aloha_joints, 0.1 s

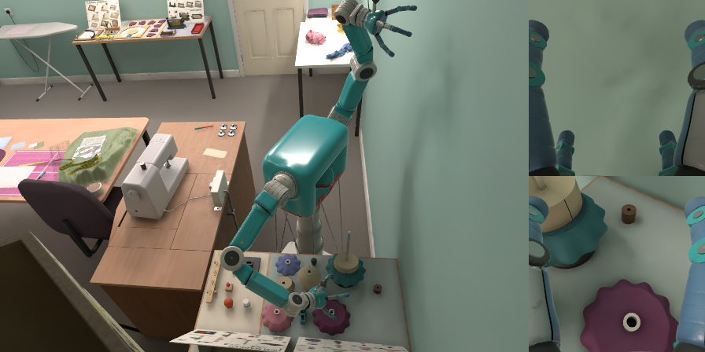R joints -14 74 -12 99 140 -49 40, 352 -400 921, 40 79 -47, 47 -62 -63, 126, tips 0 -73 123, 72 0 123, 0 96 108, -98 0 107. L joints 157 34 -38 44 -127 103 -32, 308 108 1800, 98 -14 -13, -6 -89 46, 126, tips 0 73 123, 73 0 123, 0 -73 123, -73 0 123. Torso joints 516. Base. Camera 644 -1058 2326, -47 54 -70, 82 57 -11
[2.741, 0.601, -0.661, 0.772, -2.221, 1.803, -0.558, 1.00, 0.000, 0.073, 0.123, 0.073, 0.000, 0.123, 0.000, -0.073, 0.123, -0.073, 0.000, 0.123, -0.238, 1.287, -0.207, 1.728, 2.451, -0.859, 0.694, 1.00, 0.000, -0.073, 0.123, 0.072, 0.000, 0.123, 0.000, 0.096, 0.108, -0.098, 0.000, 0.107, 0.516, 0.000, 0.000, 0.000]

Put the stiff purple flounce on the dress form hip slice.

[2.740, 0.602, -0.661, 0.773, -2.221, 1.803, -0.558, 1.00, 0.000, 0.073, 0.123, 0.073, 0.000, 0.123, 0.000, -0.073, 0.123, -0.073, 0.000, 0.123, -0.217, 1.224, -0.235, 1.621, 2.419, -0.843, 0.665, 1.00, 0.000, -0.073, 0.123, 0.072, 0.000, 0.123, 0.000, 0.098, 0.107, -0.098, 0.000, 0.107, 0.516, 0.000, 0.000, 0.000]
